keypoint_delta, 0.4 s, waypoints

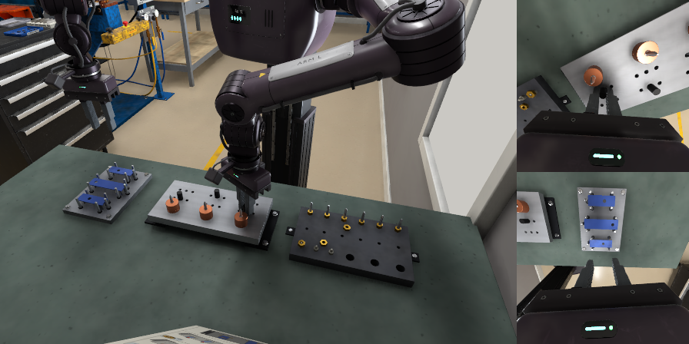R -389 388 697, 0 100 0, -99 0 16, 34. L -29 514 528, 0 100 0, -70 0 72, 12. Base. Camera 571, 0 61 79, 100 0 0

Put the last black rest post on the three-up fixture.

R501500500498500500498500501 L501500500490499511510499489 B501500500
